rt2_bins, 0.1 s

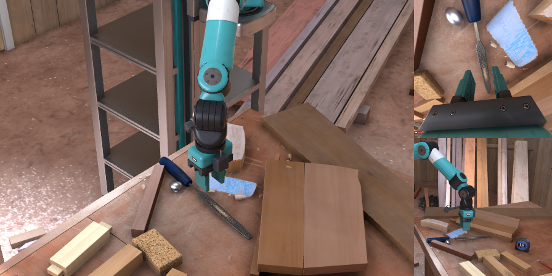R 555 -592 80, 0 0 -100, 15 99 0, 36. Camera 1390 -1536 1137, -54 60 -60, 74 67 0

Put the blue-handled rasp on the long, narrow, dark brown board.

0 128 128 123 128 128 128 157
